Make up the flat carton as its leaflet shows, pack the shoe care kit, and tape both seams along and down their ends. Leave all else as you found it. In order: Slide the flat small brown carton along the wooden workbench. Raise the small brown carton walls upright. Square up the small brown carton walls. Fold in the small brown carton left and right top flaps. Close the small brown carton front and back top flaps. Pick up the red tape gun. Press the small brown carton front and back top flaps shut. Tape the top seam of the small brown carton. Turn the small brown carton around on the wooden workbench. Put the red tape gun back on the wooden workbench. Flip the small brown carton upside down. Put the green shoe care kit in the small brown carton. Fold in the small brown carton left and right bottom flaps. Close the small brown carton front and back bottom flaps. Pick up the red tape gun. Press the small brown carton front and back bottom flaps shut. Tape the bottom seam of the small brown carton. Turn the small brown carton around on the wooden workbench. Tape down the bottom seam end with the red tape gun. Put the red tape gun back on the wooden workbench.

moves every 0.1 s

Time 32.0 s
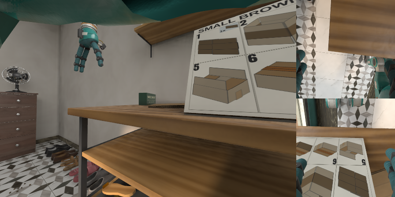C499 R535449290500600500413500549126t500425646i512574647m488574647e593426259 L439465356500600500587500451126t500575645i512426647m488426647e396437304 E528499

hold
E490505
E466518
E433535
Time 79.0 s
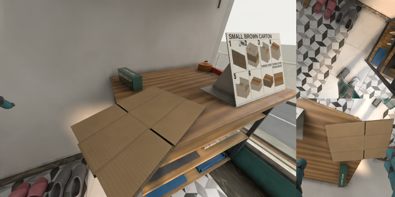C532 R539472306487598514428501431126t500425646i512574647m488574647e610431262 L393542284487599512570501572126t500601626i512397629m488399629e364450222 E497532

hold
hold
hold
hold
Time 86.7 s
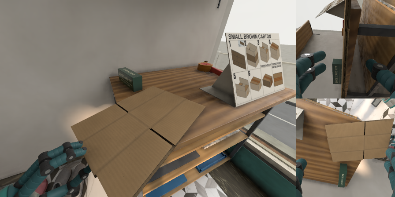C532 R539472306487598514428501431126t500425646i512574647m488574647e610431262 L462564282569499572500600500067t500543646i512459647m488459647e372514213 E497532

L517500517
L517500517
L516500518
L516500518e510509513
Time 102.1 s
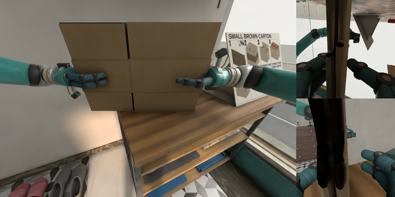C532 R525529328400500502502500600051t500466645i512533646m488533646e602521255 L464530329600500495505500600010t500511645i512484647m488484647e396493267 E497532

R499500500 L503500499t500516500i500489500m500488500
R498500500 L503500500500498500500t500523500i500481500m500481500
R497500500 L502500501500499500500t500520500i500485500m500485500
L502500500m500492500
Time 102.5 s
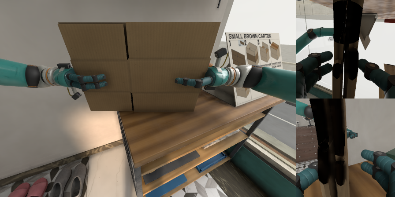C532 R524529328400500502502500600051t500466645i512533646m488533646e602521255 L465530329600500499501500600046t500531645i512468647m488468647e394493266 E497532

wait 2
L501500500
hold
Rt500495500i500505500m500505500 Lt500504500i500496500m500495500
Rt500487500i500513500m500513500 L502500500t500513501i500488500m500487500
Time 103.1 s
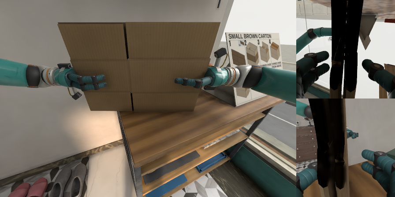C532 R524529328400500502502500600056t500463645i512536646m488536646e602521255 L465530329600500498502500600057t500537645i512463647m488464647e394493266 E497532

Rt500483500i500517500m500517500 L503500500t500516501i500484500m500484500
L504500500t500512500
L505501500e503497502
Rt500498500 L505501500
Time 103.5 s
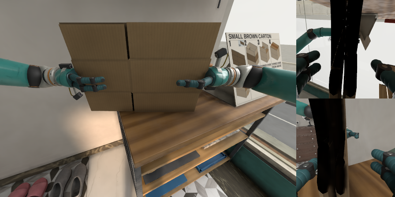C532 R524529328400500502502500600085t500449645i512550647m488550646e602521255 L466530329600500498502500600084t500551646i512450647m488450647e395492266 E497532

L505500500
L506500500
L506500499
L506500499
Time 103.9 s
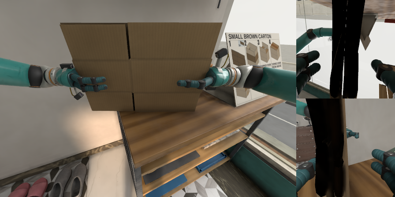C532 R525530328400500502502500600086t500448645i512551646m488551646e602521255 L467530329600500499501500600085t500552646i512449647m488450647e395492267 E497532

hold
hold
R495500499 L506500500
R494500499 L507500500
L508500499
R493500499
L509500499
L510500499
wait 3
L507500499t500494500i500504500m500504500
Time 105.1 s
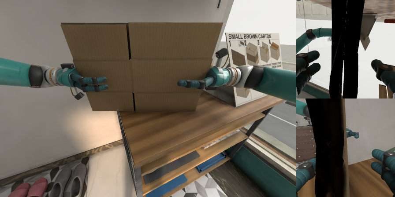C532 R525530328400501502502500600086t500448645i512551646m488551646e603521255 L467530329600500499501500600085t500552646i512449647m488450647e395492267 E497532

R493499498 L505500499
R494500498 L503500499i500504500m500504500
R495500499 L501500499i500504500m500504500
R496500499 L500500499i500504500m500505500
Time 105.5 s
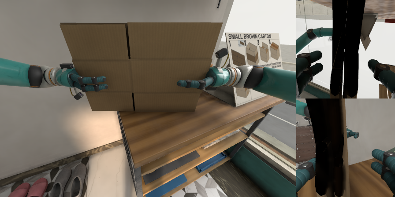C532 R525530328400500502502500600086t500448645i512551646m488551646e602521255 L467530329600500498502500600075t500546646i512454647m488455647e395492266 E497532

R497500499 L499500499t500499500i500505500
L499500499t500498500i500505500m500505500
Lt500497500i500505500m500505500
Lt500496500i500505500m500505500
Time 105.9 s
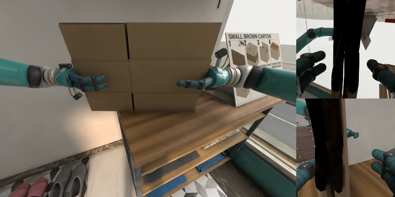C532 R524530328400500502502500600086t500448645i512551646m488551646e602521255 L466530329600500498502500600067t500544646i512460647m488460647e395492266 E497532

Lt500495500i500505500m500505500
Lt500495500i500505500m500505500
Lt500495500i500505500m500505500
R499500500 Lt500495500i500505500m500505500
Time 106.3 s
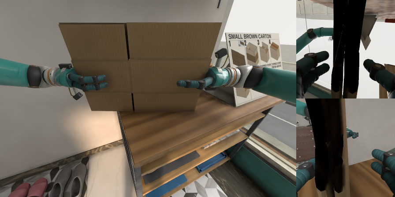C532 R524530328400500502502500600086t500448645i512551646m488551646e602521255 L466530329600500498502500600055t500538646i512465647m488466647e395492266 E497532

Lt500495500i500505500m500505500
Lt500495500i500505500m500506500
Lt500495500i500506500m500506500
Lt500495500i500506500m500506500
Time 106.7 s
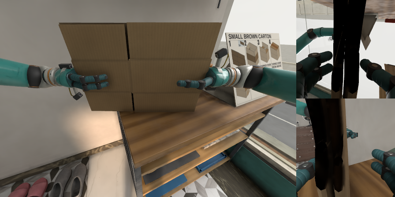C532 R525530328400500502502500600086t500448645i512551646m488551646e602521255 L466530328600500498502500600043t500532646i512472647m488472647e395492266 E497532

Lt500495500i500506500m500506500
Lt500495500i500506500m500506500
Lt500495500i500506500m500506500
Lt500495500i500506500m500506500
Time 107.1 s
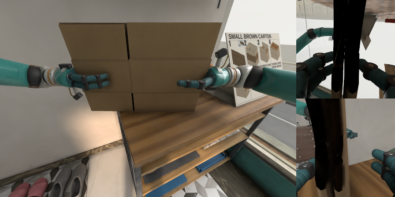C532 R525530328400500502502500600086t500448645i512551646m488551646e602521255 L466530328600500498502500600030t500526646i512479647m488479647e395492266 E497532

Lt500495500i500506500m500506500
Lt500495500i500506500m500506500
Lt500495500i500506500m500506500
Lt500495500i500506500m500506500
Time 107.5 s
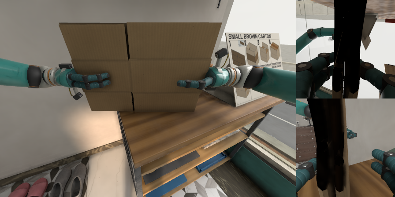C532 R525530328400500502502500600086t500448645i512551646m488551646e602521255 L466530328600500498502500600018t500520646i512485647m488485647e395492266 E497532

Lt500495500i500506500m500501500
Lt500495500i500501499m500500499
Lt500495500
Lt500495500
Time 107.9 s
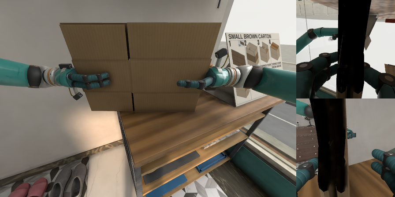C532 R524530328400500502502500600086t500448645i512551646m488551646e602521255 L466530328600500498502500600011t500514646i512486647m488486647e395492266 E497532

Lt500495500
Lt500495500
R506500500 Lt500496498i500504499m500504499
R522500499 Lt500486492i500513495m500512495
